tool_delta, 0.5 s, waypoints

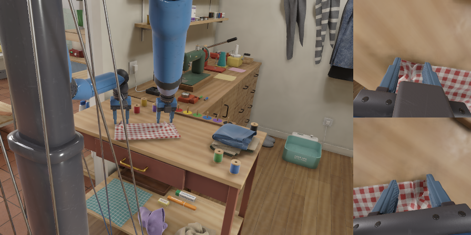R -22 576 1223, -5 97 23, 97 0 23, 56. L -231 577 1181, -1 100 5, 98 -1 20, 46. Base. Camera 1419, 3 42 91, 100 -7 0

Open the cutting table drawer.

R505505477500500498500 L500498477500500502500 B500500500
